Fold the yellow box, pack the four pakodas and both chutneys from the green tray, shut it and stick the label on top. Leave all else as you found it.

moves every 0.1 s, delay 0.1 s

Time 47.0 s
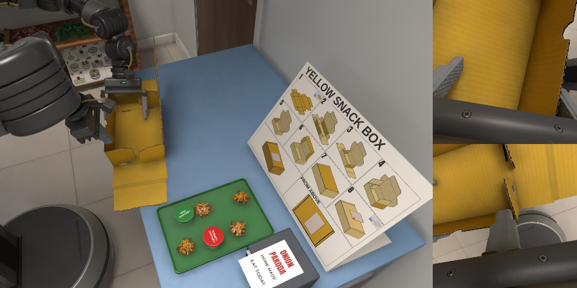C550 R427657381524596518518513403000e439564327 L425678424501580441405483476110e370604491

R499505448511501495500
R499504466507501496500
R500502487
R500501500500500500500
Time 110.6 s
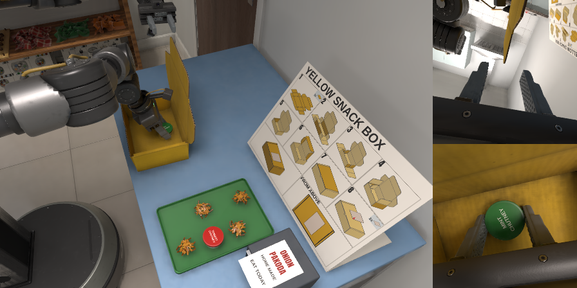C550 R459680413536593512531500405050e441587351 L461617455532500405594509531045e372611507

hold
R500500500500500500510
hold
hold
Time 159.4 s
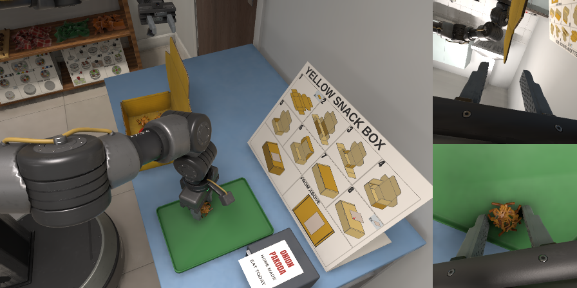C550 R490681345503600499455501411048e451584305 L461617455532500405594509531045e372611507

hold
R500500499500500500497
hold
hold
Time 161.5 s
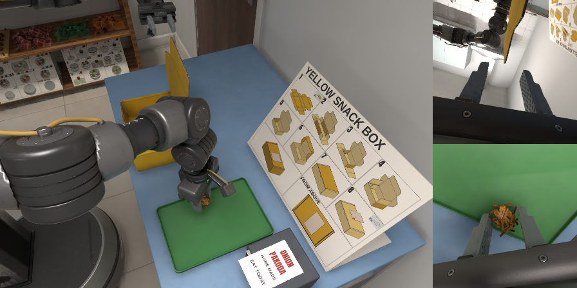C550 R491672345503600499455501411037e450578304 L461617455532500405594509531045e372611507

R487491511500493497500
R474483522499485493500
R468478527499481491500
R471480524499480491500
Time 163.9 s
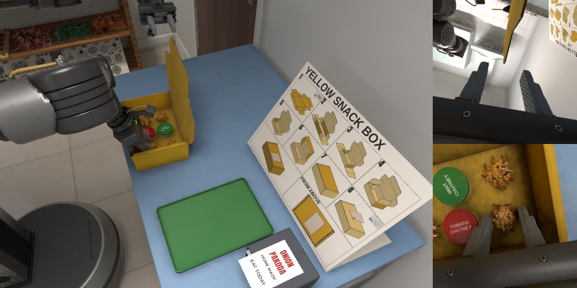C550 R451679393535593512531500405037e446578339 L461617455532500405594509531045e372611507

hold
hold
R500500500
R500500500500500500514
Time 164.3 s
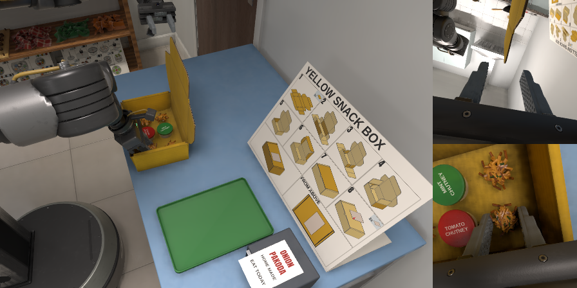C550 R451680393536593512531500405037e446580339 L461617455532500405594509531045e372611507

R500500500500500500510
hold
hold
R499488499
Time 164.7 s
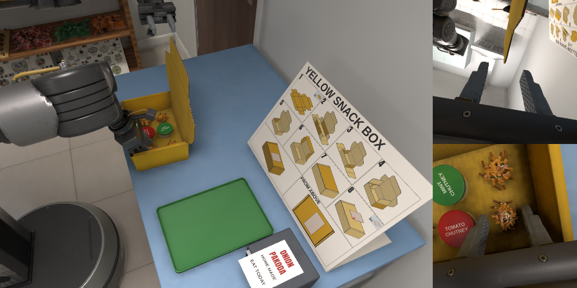C550 R451680393536593512531500405047e446580339 L461617455532500405594509531045e372611507

R499468499
R499451498
R498449495500499500500
R502456490500494501500
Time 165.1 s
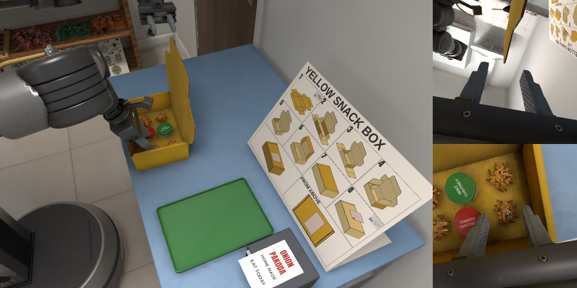C550 R450667392536593512532500405047e445572337 L461617456532500405594509531045e372611507

R507469486499488502500
R512480482499483503500
R514484479499480503500e502488458
R516484477499480502500e501489455
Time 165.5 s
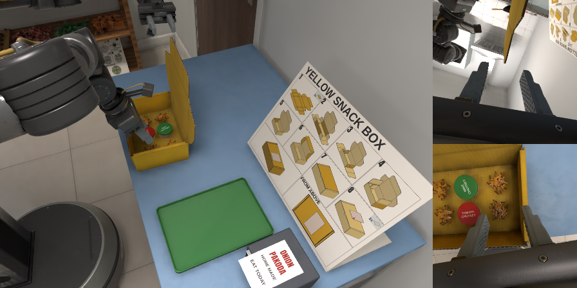C550 R453655387531594517547500412047e446562325 L461617455532500405594509531045e372611507

R516483477498480502500
R515484477499480502500
R515483477499480503500
R515483478499480503500
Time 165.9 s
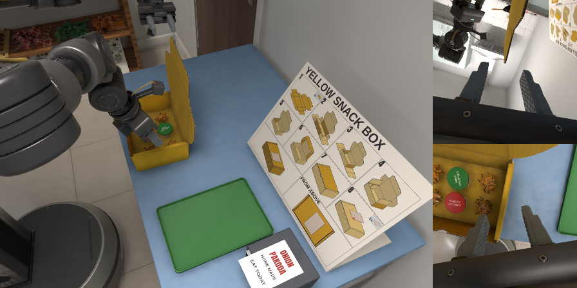C550 R459648378523595523570500428047e446559308 L461617455532500405594509531045e372611507

R516482482499480502500
R515482487499480502500
R514484491499480502500
R513485494499480502500
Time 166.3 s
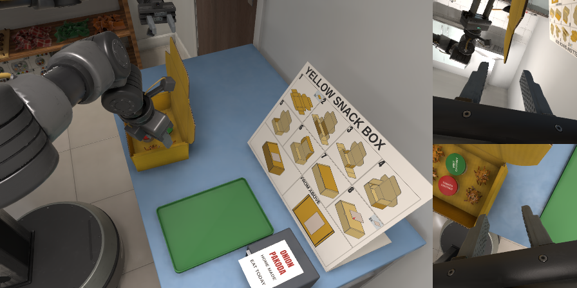C550 R465642371513596526586502450047e444557296 L461617455532500405594509531045e372611507

R513485496499480502500
R512484498499480502500
R512484499499480502500
R512483500499480501500
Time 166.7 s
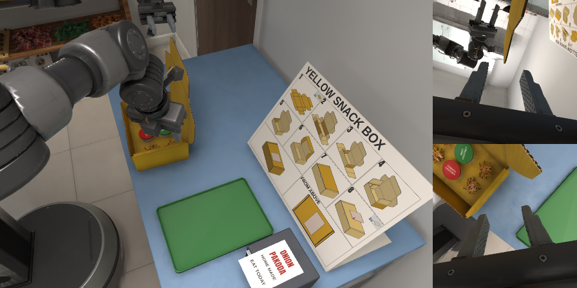C550 R470636370503596527597504475047e443554295 L461617455532500405594509531045e372611507

R513483500499480501500
R513483500498480502500
R513484499498480502500
R512484500499480502500
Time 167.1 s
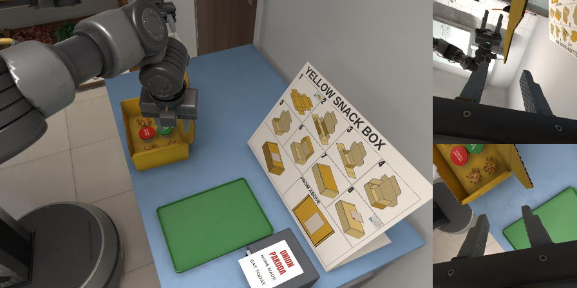C550 R475629370493597525600507502047e442550301 L461617455532500405594509532045e372611507

R512486500499480502500
R514491505499483501500 L502500494
R519500514499487501500 L505499484500501500500
R518513520500493500500 L508500475
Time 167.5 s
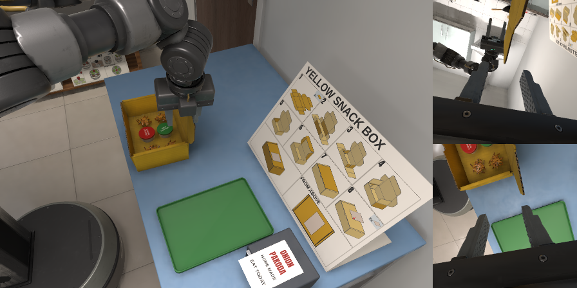C550 R481624371485597521596509527047e441546312 L461617454532500405595509531045e372611506

R513524519500497500500 L510500470
R505532514 L510501468
R499533509 L509500468
R497526506 L507500476
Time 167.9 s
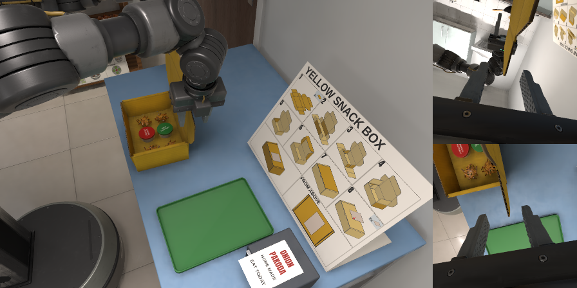C550 R485634378484597520595510531047e442553325 L465617443531500405595509530045e376614502

R498514503
L501500498
R499499500
hold
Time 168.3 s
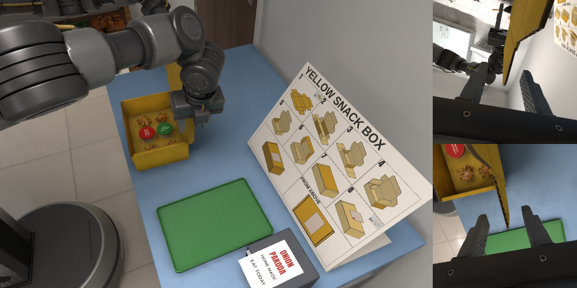C550 R484639379484597520595509531047e444557325 L467618438531500405595509531045e378616499

R500499499500500500460 L500499499500500500460
R500500499500500500460 L500499499500500500460
R500500500500500500460 L500500500500500500460
R500500500500500500472 L500500500500500500460
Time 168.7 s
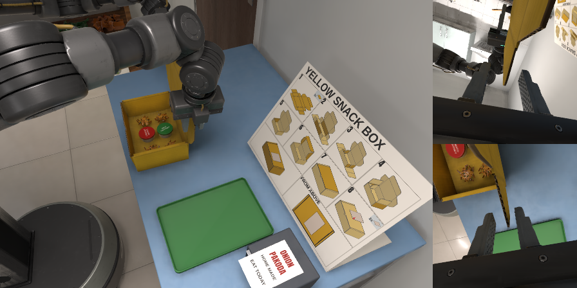C550 R484639379484597520595509531021e444557325 L467617438531500405595509531033e378616499

hold
R499500500
L499500500501500499500
L497500499502500494500
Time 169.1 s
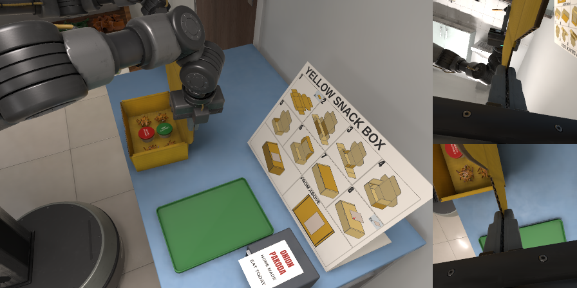C550 R484639379484597520595509531002e444557325 L467617438531500405595509531001e378616499

L495501498504500487500
L495501497505500483500
L495501497506500483500
L495502497506499483500
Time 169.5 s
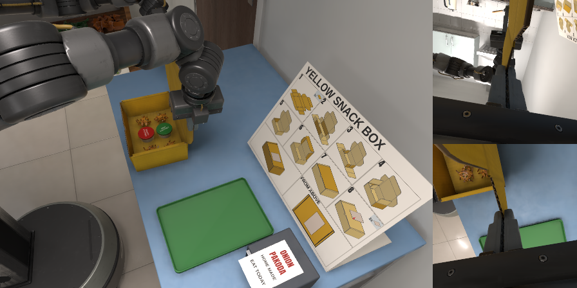C550 R484639379484597520595509531002e444557324 L465617437530500405595492530001e376617501

L494502497506499483500
L494502496506499482500
L494502496506500482500
L495503496506500482500e492499506
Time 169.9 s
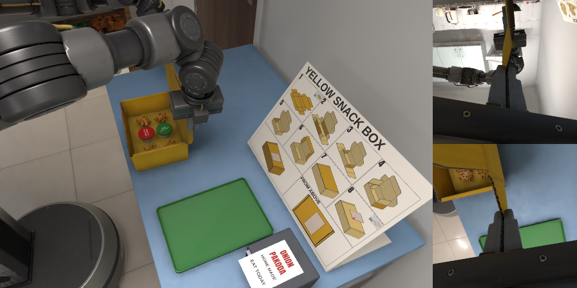C550 R484639379485597520595509531002e444557324 L463618437531500405590469529001e373618503

L495503496506500482500
L495504497506500482500
L495505497506500482500
L495506497506500482500
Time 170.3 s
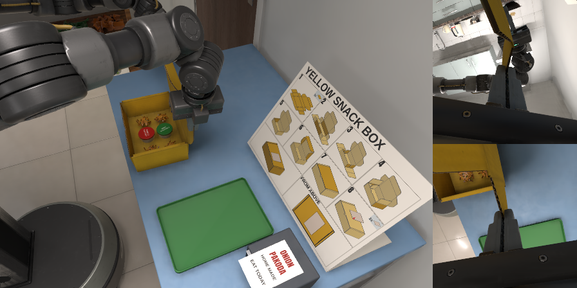C550 R484639379485597520595509531002e444557324 L461619436531500405580446526001e371617505

L495506496505499482500
L495505496505499483500
L495505497506500483500
L496506497506500483500
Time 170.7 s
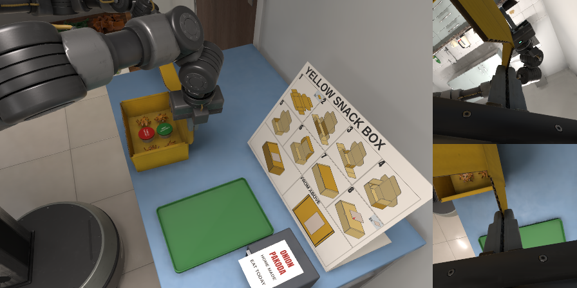C550 R484639379485597520595508531002e444557324 L458621435532500405565427522001e368618507

L497507497506500482500
L498507498505500483500
L498507498505500483500
L498507498506500483500
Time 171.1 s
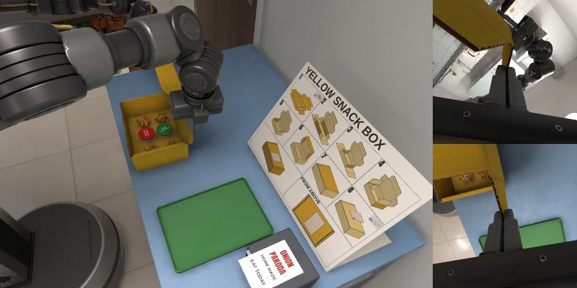C550 R484639379485597520595509531002e444557324 L457623434531500405547413515001e367618508

L498507498506500483500
L498507498506500483500
L498507498505500482500
L499507499505500482500
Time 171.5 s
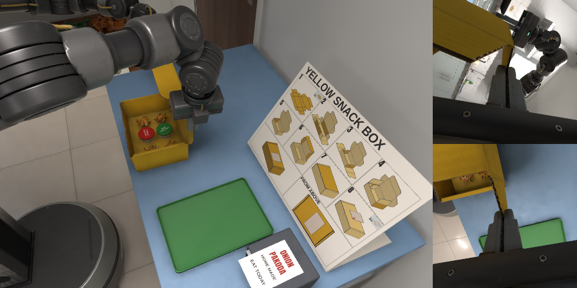C550 R484639379485597520595509531002e444557324 L456625434531500405525404508001e366618508

L500507499506500483500
L501507499506500483500
L501507500506500483500
L501507500505500482500
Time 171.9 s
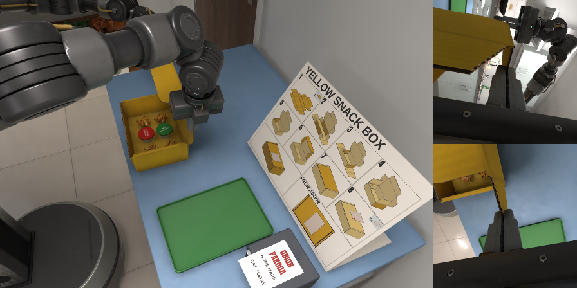C550 R484639379485597520595509531002e444557324 L456628434531500405502400500001e366618509

L501507499505500482500
L501507499505500483500
L501506499505500484500
L501504499504500489500
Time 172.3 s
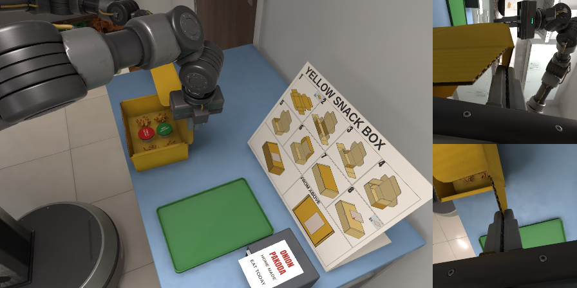C550 R484639379484597520595509531002e444557324 L456630434531500405479402493001e366617508

hold
hold
hold
L500500499500500500532
hold
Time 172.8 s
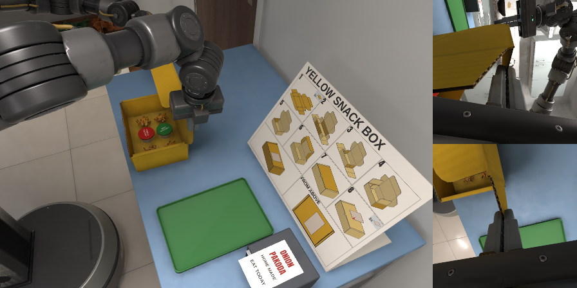C550 R484639379484597520595509531002e444557324 L456631434531501405473404490001e366617508

hold
hold
L500501500
R500500500
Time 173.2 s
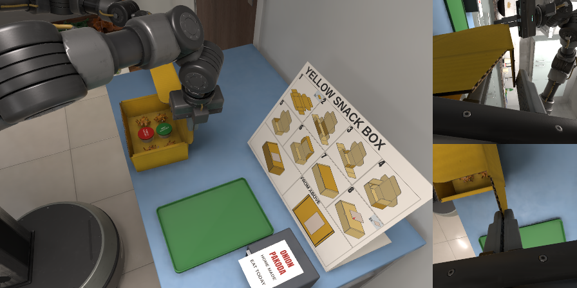C550 R484639379485597520595509531002e444557324 L456631434531500405473404491034e366617508

L496500511499500503500
L490497531497500509500
L487495541499501510500
L489494535505505505500
L493494518511509498500
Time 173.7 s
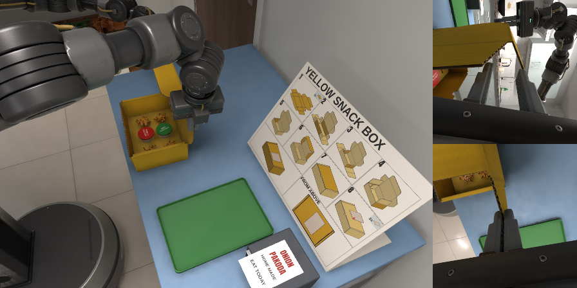C550 R484639379484597520595509531002e444557325 L453630445531502405482402492033e362613512

L497493509514510494500
L498493506515511492500
L498494507515511491500
L498494508515512491500
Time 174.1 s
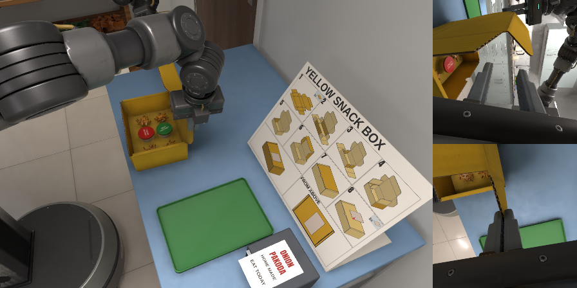C550 R484639379484597520595509531002e444557325 L451627449518517403473406478033e368598512

L498494509516511492500
L499494508516511492500
L498494508516511492500
L499495507515511491500
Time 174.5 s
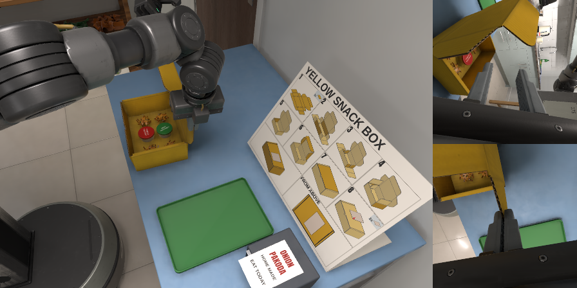C550 R484639379484597520595509531002e444557325 L451625453507536407458416465033e375582507

L500496507515511491500
L500498506515511492500
L501498506516511492500
L502498505516511492500
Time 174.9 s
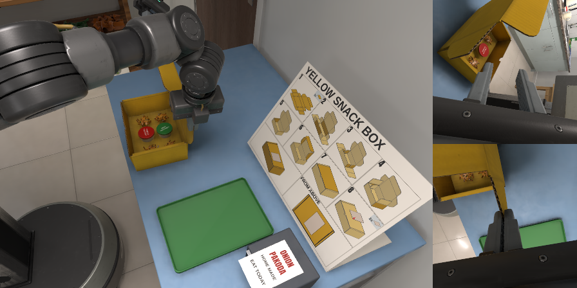C550 R484639379484597520595509531002e444557325 L450624455500551414445428457033e378572502

L503498504515511492500
L504499503515511492500
L505501502515511492500
L506501501515511491500
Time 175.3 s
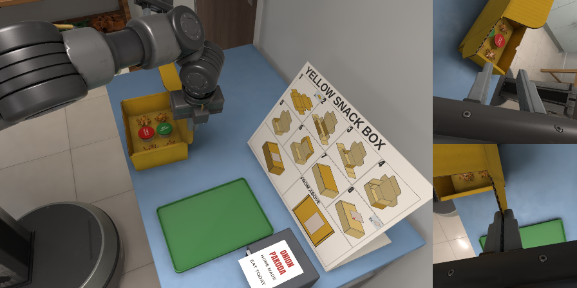C550 R484639379484597520595509531002e444557325 L451623457494568427431444453033e383560493

L507502500515511491500
L507502500515511491500
L508503499515511492500
L508504498515511492500
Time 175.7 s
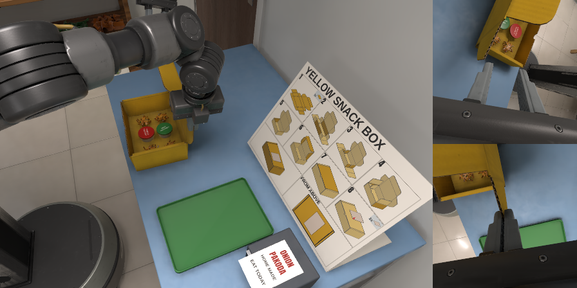C550 R484639379484597520595509531002e444557325 L454624457494582444419463455033e386552484

L509504497516511492500
L508505498516511491500
L508505498515511491500
L506510498512508493500e506499487
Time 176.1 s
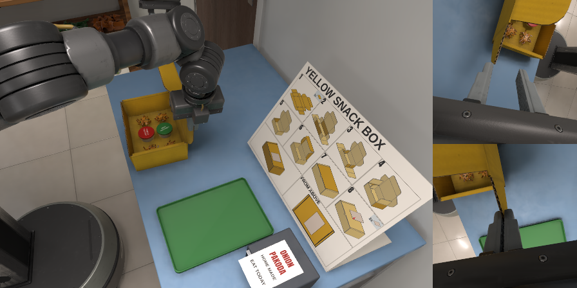C550 R484639379484597520595509531002e444557325 L458626457496593463409481462033e390546474

L504517495508505496500e508509494
L502526493e509518502
L501530492e509522505
L500525494e507519506
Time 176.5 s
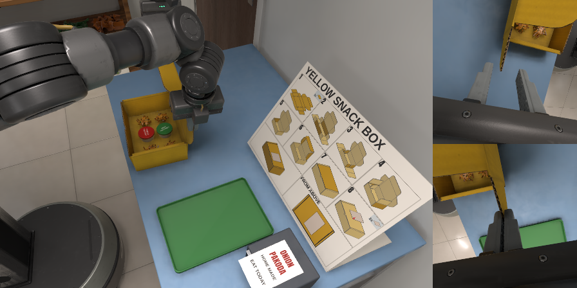C550 R484639379484597520595509531002e444557325 L459632455500597475405491468033e392548471

L499514497
hold
hold
hold
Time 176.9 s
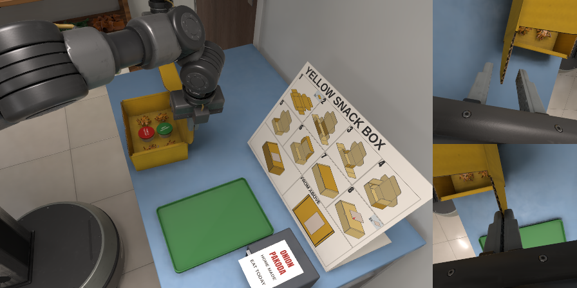C550 R484639379484597520595509531002e444557325 L460639453500597475406491468033e394553472

L500499500500500500466
R499499500500501500500
R496499500499508500500 L498499499501493500500e497504508
R494498500499515499500 L495499497501485500500
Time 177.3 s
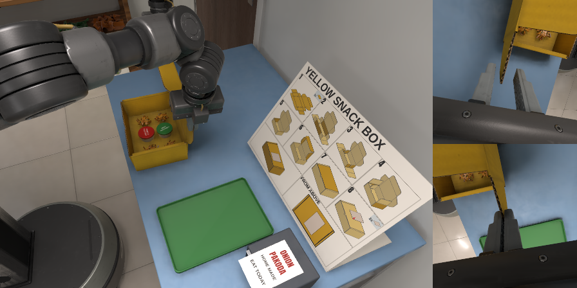C550 R484639379485597520596509527002e444557324 L459638453500597475406491466012e394553473

R492498499498519499500 L492498496501481500500e493506519
R491498500498520500500 L492498495502480501500e493506517
R491499500499520500500 L492499494501480501500e494504514
R491499500499520500500 L493499494501479501500
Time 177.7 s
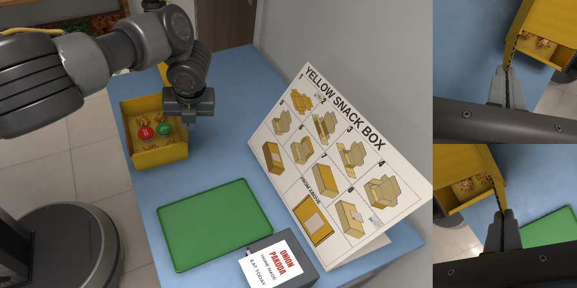C550 R481638379490597521600509505002e445556318 L457638452506597478417492445001e392555479

R491498500499520499500 L493499494501480500500
R491498500499521499500 L492499494501480500500
R491498502499521500500 L493499494501480500500
R492499503499521500500 L495500493501479501500
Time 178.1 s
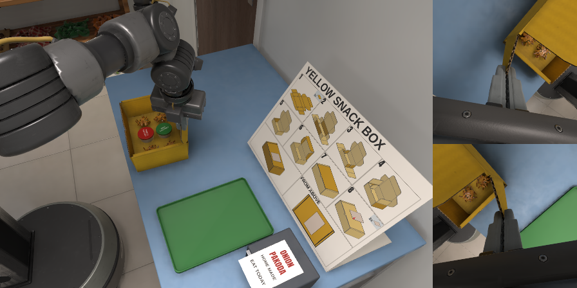C550 R478638379498598521597507477002e445557313 L454638449511598482435494424001e389555483

R492500504499521500500e499498499 L496500493501479501500
R492500505499521499500 L496500492501479500500
R492499505499520499500 L495500492501480500500
R491499505499520499500 L495500491501480500500
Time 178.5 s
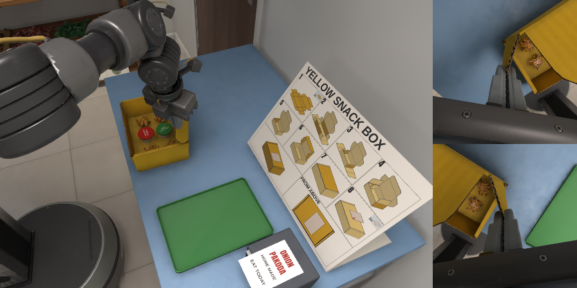C550 R475638380504598519587506451002e445556312 L453638447515598488459495409001e389555484

R491500505499520499500 L495501491501480500500
R492500505499520499500 L495501491502479500500e503495493
R492500505500520499500 L496500491501480499500e503493491
R492500506500520498500 L497501491501480499500e504495490
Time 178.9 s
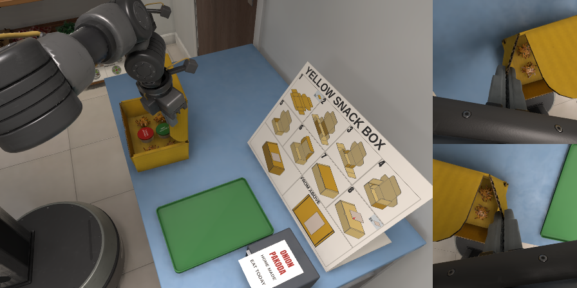C550 R471638382511598515570503429002e445556314 L451638443518598495486497401001e389555482

R493500507500521498500 L499501491501480498500e506500490
R494500508500520498500 L499501491501480498500
R494501508501520498500e497495513 L500501491501480498500
R493501507501520497500e495491515 L499501490501480497500
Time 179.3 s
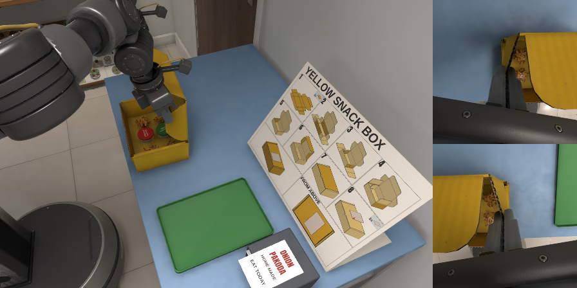C550 R469638385518598511548501412002e445556319 L450638440521598502513499401001e391554478

R492501506501520497500e494491515 L498501490501480497500e506496484
R492501505501518496500e494491514 L497503490502482496500e504492484
R489505501503510491500e495490506 L492506493503490491500e500492492
R486508497504502485500e497491499 L487509495505498485500
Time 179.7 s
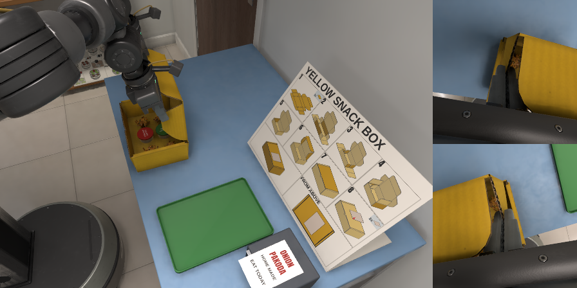C550 R466639387526596507525500403002e442553324 L450639436524597510538500407001e394552472

R483510494505497482500 L483512496506503482500
R484512494505496482500 L483513496506503482500
R486513494504497482500 L485514497506503482500
R487514494504497481500 L486515497507504482500
